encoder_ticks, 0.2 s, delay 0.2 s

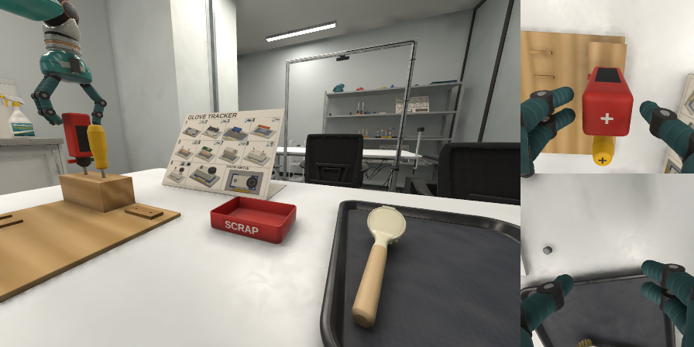R joints 91 95 -41 129 -79 92 61, 427 -278 926, 16 3 -99, -99 1 -16, 65, tips 0 -41 146, 12 41 147, -12 41 147. L joints 105 125 -79 69 -73 98 -20, 316 710 972, 0 0 -100, 99 17 0, 63, tips 0 40 146, 12 -40 147, -12 -39 147. Torso joints 357. Base. Head 34 12. Camera 169 53 933, 81 55 -20, 57 -83 0
3082,3129,1582,3515,1149,3096,2739,65,0,-41,146,12,41,147,-12,41,147,3244,3465,1146,2828,1219,3158,1824,63,0,40,146,12,-40,147,-12,-39,147,357,0,0,2048,2439,2179

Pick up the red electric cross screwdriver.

3082,3129,1582,3515,1149,3096,2740,65,0,-42,146,12,41,147,-12,41,147,3223,3472,1078,2862,1256,3073,1824,63,0,40,146,12,-40,147,-12,-39,147,357,0,0,2048,2438,2180
